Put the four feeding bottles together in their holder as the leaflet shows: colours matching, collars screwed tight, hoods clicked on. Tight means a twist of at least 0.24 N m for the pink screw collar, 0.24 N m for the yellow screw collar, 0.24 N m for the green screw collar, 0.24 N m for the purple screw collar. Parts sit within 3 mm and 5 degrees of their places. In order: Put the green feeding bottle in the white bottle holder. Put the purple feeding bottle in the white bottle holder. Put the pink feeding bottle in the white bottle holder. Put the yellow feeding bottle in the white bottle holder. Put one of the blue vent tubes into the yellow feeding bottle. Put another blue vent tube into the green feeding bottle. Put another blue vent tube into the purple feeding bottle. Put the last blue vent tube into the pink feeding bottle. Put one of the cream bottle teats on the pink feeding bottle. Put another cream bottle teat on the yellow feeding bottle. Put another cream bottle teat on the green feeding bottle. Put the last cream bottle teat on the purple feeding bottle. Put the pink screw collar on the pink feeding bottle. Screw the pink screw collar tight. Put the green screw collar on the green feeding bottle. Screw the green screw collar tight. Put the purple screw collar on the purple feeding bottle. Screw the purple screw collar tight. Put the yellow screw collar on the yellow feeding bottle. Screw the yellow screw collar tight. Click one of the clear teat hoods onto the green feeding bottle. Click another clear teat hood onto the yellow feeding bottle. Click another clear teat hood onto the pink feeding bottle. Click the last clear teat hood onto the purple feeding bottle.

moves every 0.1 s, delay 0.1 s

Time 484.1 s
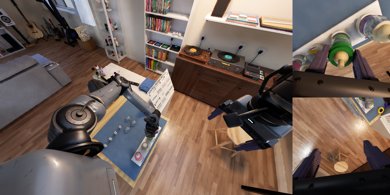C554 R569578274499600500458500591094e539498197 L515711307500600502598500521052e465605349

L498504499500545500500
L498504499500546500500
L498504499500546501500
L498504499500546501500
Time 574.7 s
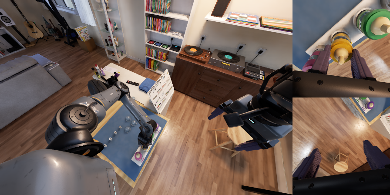C554 R569577274499600500458500591094e539497197 L504708288500600502600500506045e463613345

L499510499500546500500
L499509499500546500500
L498509499500547500500
L498509499500547500500
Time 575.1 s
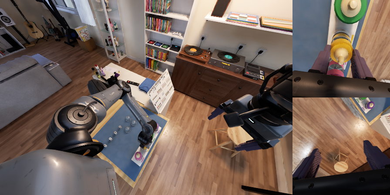C554 R569577274499600500458500591094e539497197 L504708287501600501580500440045e466611346

L498509499500546500500
L498510500500546500500
L498509500500544500500
L498509500500540500500
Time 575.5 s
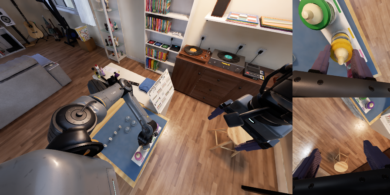C554 R569577274499600500458500591094e539497197 L504708286502600500522500402045e469608347

L498510500500535500500
L498509500500531500500
L498509500500526500500
L498510500500523501500
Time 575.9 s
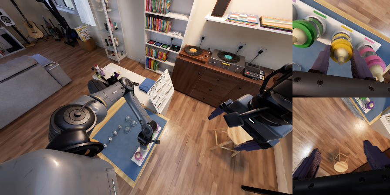C554 R569577274499600500458500591094e539497197 L503708286502600499468500405045e471606347

L499510500500520501500
L499509500500517500500
L499509500500513500500
L500509500
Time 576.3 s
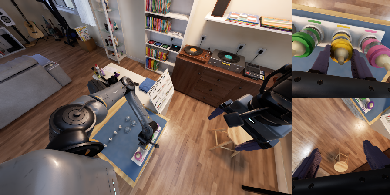C554 R569577274499600500458500591094e539497197 L502708286501600499443500418045e472605347

hold
hold
hold
L500502500500501500530
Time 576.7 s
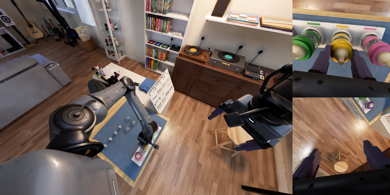C554 R562576274499600500459500591094e532496198 L496707287501600499438500421045e468604349

L500496500
L500494499
hold
hold
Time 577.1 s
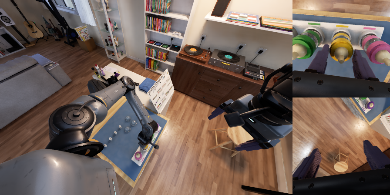C554 R562576274499600500459500591094e532496198 L496705287501600499438500422060e468603349

L500499501
L500492501
L500484501
L498482505500499500500
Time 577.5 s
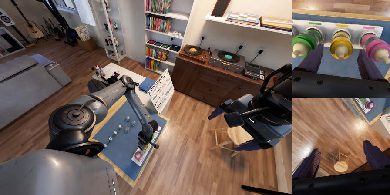C554 R562576274499600500459500591094e532496198 L496703287501600499437500422075e468602350

L495485512500497500500
L488492522500493500500
L482499531500489500500
L479506537500485500500
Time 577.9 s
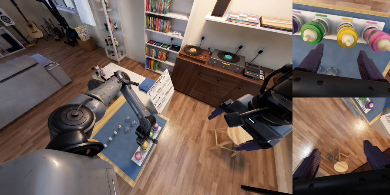C554 R562576274499600500459500591094e532496198 L493697294501600499444500417075e461597354

L479510539500483500500
L479512540500482500500
L480513539500481500500
L480514539500481499500
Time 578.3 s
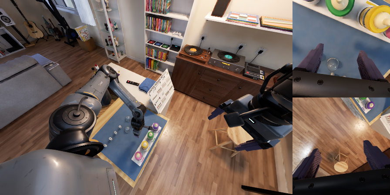C554 R562576274499600500459500591094e532496198 L484702312501600499468500405075e442590357

L481515539500481499500
L481518539500482500500
L482520537500484500500
L483519532500486500500
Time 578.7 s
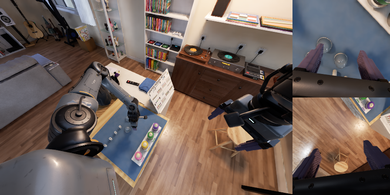C554 R562576274499600500459500591094e532496198 L474710331502600500498500400075e429585357

L486516526500489500500
L490513519501493500500
L493510513501496500500
L495509507e504500501
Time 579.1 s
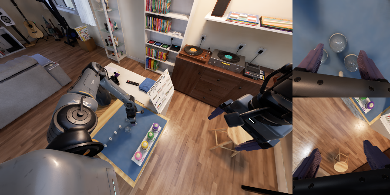C554 R562576274499600500459500591094e532496198 L470716340501600500511500401075e428586357

L498508504
L500504502
L499501500
hold
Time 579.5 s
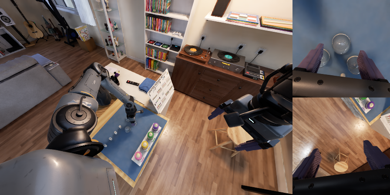C554 R562576274499600500459500591094e532496198 L469718342501600500511500401075e429586357

hold
L499509501
L497518501
L498522499
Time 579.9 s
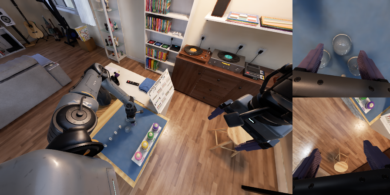C554 R562576274499600500459500591094e532496198 L469721342501600500511500401075e430587357

L499523500
L500520500
L500514500
L501510500
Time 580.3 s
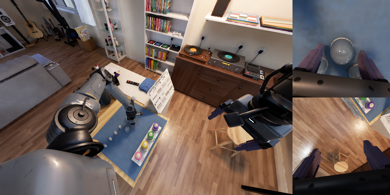C554 R562576274499600500459500591094e532496198 L468730342501600500511500401075e435593356

L500507501
L500504500
hold
hold
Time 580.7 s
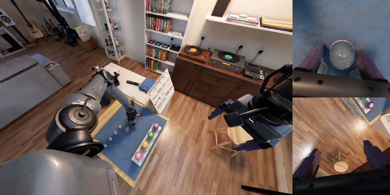C554 R562576274499600500459500591094e532496198 L468733342501600500511500401075e436596355

hold
L500500500500500500466
hold
hold
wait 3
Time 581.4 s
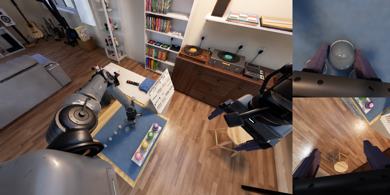C554 R562576274499600500459500591094e532496198 L468733342501600500511500401052e436596355

hold
hold
L500495500
L500487500
L502478499
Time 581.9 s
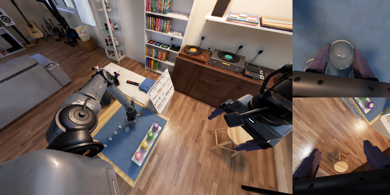C554 R562576274499600500459500591094e532496198 L468732342501600500511500401051e436595355

L506470495
L512464490499499502500
L519461485499499504500
L526461480499500505500
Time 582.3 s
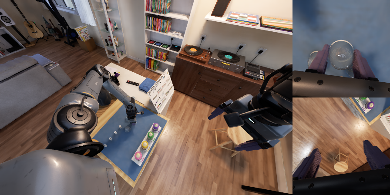C554 R562576274499600500459500591094e532496198 L472717339500600500512500401051e431587357

L529464476499501505500
L531469474500500506500
L533472472500500506500e539505502
L535474471499500506500
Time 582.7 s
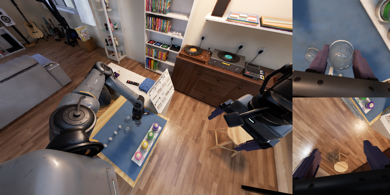C554 R562576274499600500459500591094e532496198 L483703330494600499511500401051e438587358

L535476470499500506500
L536480469499500505500
L535485470500500504500e551504491
L529492474500500504500e550497490
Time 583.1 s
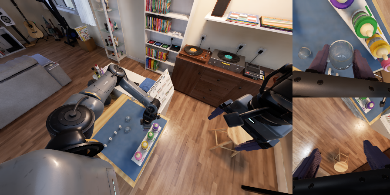C554 R562576274499600499459500591094e532496198 L499693316486599498511500401051e457590357

L523500479e542495489
L515508486500500501500e528500490
L508516493e515507492
L503519497
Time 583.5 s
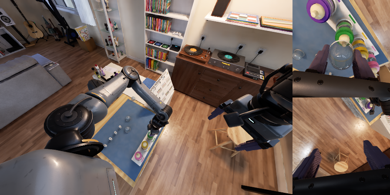C554 R569577274499600499458500591094e539498197 L515695305482598498512501401051e482591350

L500517499499500500500
L499513499
L500509500
L500506500
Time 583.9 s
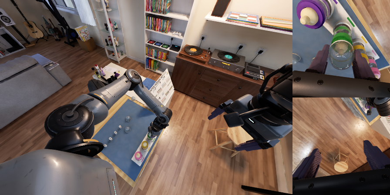C554 R562576274499600500459500591094e532496198 L510700306482598498511500401051e477593350

hold
L500500500
hold
hold
L500501500
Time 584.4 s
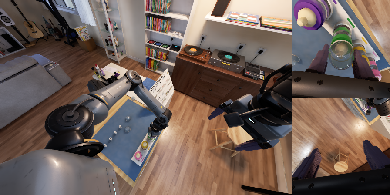C554 R562576274499600500459500591094e532496198 L510701306482598498511500401051e477593350

L500503500
L500505500500500501500
L500505500
L499505500
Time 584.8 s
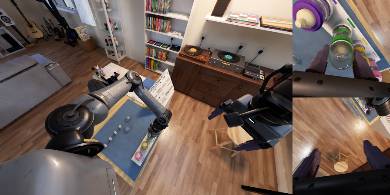C554 R562576274499600500459500591094e532496198 L510703306481598498511500401051e478594349

L498503500500500499500
L497501499500500498500
L497501500501500496500
L497502500501500494500
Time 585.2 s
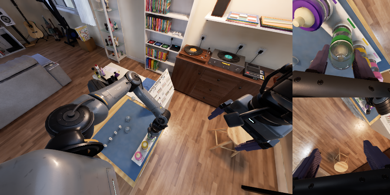C554 R569577274499600500458500591094e539497197 L514705305484599498513500401051e481596348

L499502500500500492500
L500503500501500491500
L500503500501500491500
L500503499501500492500
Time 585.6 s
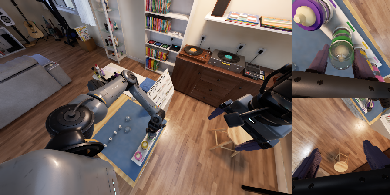C554 R569577274499600500458500591094e539497197 L514706305495600499513500401051e476596350

L501503500
L501504500
L501505501
L500506500
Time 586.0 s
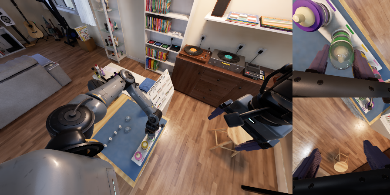C554 R569577274499600500458500591094e539497197 L514707305501600500512500401051e472596351

L500500500
hold
hold
hold
hold
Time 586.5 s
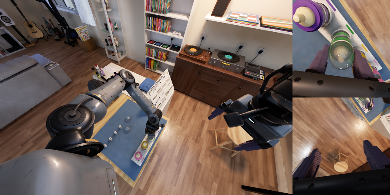C554 R562576274499600500459500591094e532496198 L509706306501600500511500401051e467595353

hold
L500500500500500500524
hold
hold
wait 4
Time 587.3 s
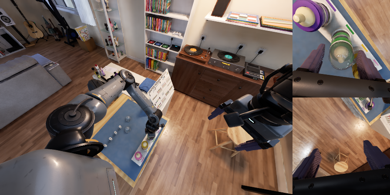C554 R562576274499600500459500591094e532496198 L509706306501600500511500401075e467595353

hold
L500496500
L499488501
L497479503
